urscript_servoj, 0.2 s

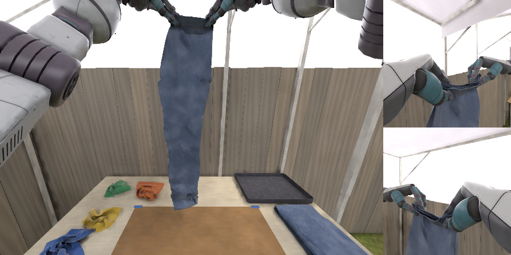R joints 148 15 -131 28 9 58 167, 806 -73 1921, 20 77 -61, 75 28 60, 1, tips 15 44 154, 26 64 155, 6 67 156. L joints 129 14 -43 29 97 -69 5, 804 70 1921, 19 -77 -61, -75 28 -59, 1, tips 21 -44 154, 31 -65 156, 6 -64 155. Torso joints 564. Base. Head 0 14. Camera 128 1 1595, 97 0 -24, 0 -100 0
servoj([2.5861, 0.2666, -2.2801, 0.4914, 0.1491, 1.0051, 2.9194]) # right
rq_move(253) # right
set_thumb([0.015, 0.044, 0.154]) # right
set_index([0.026, 0.064, 0.155]) # right
set_middle([0.006, 0.067, 0.156]) # right
servoj([2.2580, 0.2434, -0.7430, 0.4987, 1.6982, -1.2119, 0.0956]) # left
rq_move(253) # left
set_thumb([0.021, -0.044, 0.154]) # left
set_index([0.031, -0.065, 0.156]) # left
set_middle([0.006, -0.064, 0.155]) # left
set_torso([0.564])
set_base([0.000, 0.000, 0.0000])
set_head([-0.0012, 0.2453])

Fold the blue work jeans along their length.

servoj([2.5812, 0.2702, -2.2797, 0.4865, 0.1492, 1.0108, 2.9146]) # right
rq_move(255) # right
set_thumb([0.024, 0.078, 0.142]) # right
set_index([0.028, 0.045, 0.147]) # right
set_middle([0.006, 0.056, 0.151]) # right
servoj([2.2595, 0.2382, -0.7438, 0.4880, 1.6981, -1.2126, 0.0892]) # left
rq_move(255) # left
set_thumb([0.025, -0.074, 0.143]) # left
set_index([0.029, -0.047, 0.147]) # left
set_middle([0.006, -0.055, 0.150]) # left
set_base([0.000, -0.006, 0.0003])
